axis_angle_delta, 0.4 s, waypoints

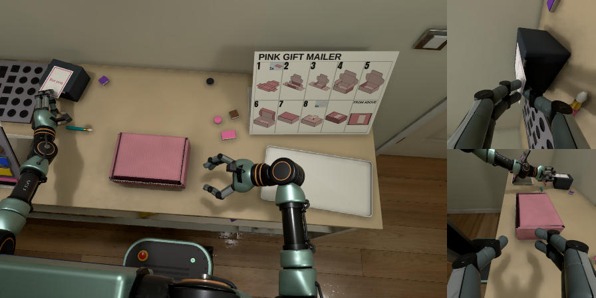R 376 -202 151, 4 84 -54, 100 -1 6, 44, tips 0 -31 145, 12 30 146, -12 30 147. L 632 382 76, 94 28 -18, -17 -5 -98, 0, tips 0 9 145, 12 -8 147, -12 -7 147. Base. Camera 152 -262 1004, 34 3 -94, 9 -100 0

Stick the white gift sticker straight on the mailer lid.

right position: 0.0 0.0 0.0; thumb: 0.0 0.1 0.0; index: 0.0 0.0 0.0
left position: 0.1 0.0 0.7; rotation: -0.06 0.79 -0.61 0.4; thumb: 0.0 -0.3 -0.2; index: 0.0 0.5 -0.2; middle: 0.0 0.5 -0.2
base: 0.0 0.0 0.0
